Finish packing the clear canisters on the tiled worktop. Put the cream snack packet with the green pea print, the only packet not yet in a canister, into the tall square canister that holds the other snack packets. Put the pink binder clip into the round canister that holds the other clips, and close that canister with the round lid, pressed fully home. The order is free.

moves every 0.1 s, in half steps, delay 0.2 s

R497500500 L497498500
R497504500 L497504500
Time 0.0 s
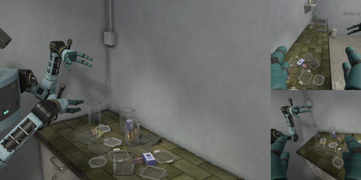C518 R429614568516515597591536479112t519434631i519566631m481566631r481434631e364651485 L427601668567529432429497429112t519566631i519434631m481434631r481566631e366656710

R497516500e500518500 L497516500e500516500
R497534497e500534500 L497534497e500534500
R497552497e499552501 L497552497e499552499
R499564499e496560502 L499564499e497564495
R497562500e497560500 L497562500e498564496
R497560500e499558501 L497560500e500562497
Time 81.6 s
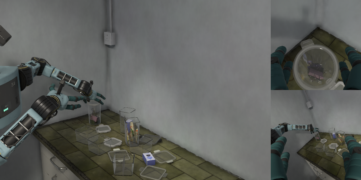C518 R429610568516515597591537479112t519434631i519566631m481566631r481434631e365648485 L433686766518564575598499478112t518566631i519434631m481440633r481559633e353617724

hold
L498480496
L500460494
L506434481499504501500e477504498
L511418464496506502500
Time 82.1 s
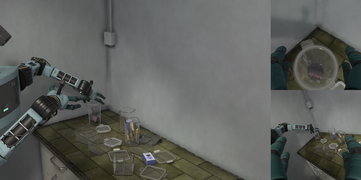C518 R429610568516515597591537479112t519434631i519566631m481566631r481434631e365648485 L433684766518564575598499478112t518566631i519434631m481435632r481565631e353617724

L521408438492512503500
L528408421489516503500
L529418416489516503500
L526432426490514502500
L517454448493510502500
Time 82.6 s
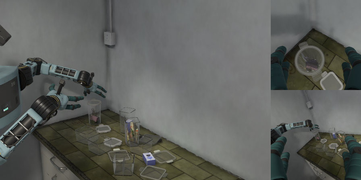C518 R428610568516515597591537479112t519434631i519566631m481566631r481434631e365648485 L437669756522568571596499472112t518566631i519434631m481434632r481565631e349617724

hold
hold
hold
hold
hold
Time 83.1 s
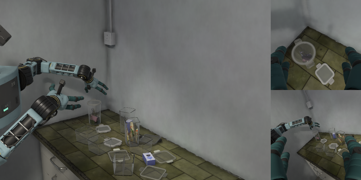C518 R429610568516515597591537479112t519434631i519566631m481566631r481434631e365648485 L440662748524570567594499467112t518566631i519434631m481434632r481565631e350617724

hold
hold
hold
hold
hold
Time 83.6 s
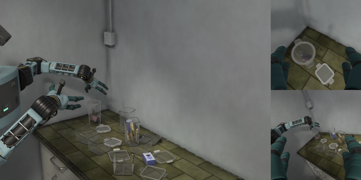C518 R429610568516515597591537479112t519434631i519566631m481566631r481434631e365648485 L440662748524570567594499467112t518566631i519434631m481434632r481565631e350617724

hold
hold
hold
hold
hold
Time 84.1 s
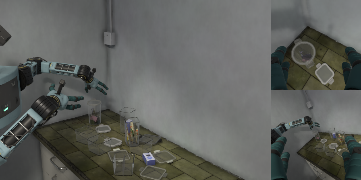C518 R429610568516515597591537479112t519434631i519566631m481566631r481434631e365648485 L440662748524570567594499467112t518566631i519434631m481434632r481565631e350617724

done
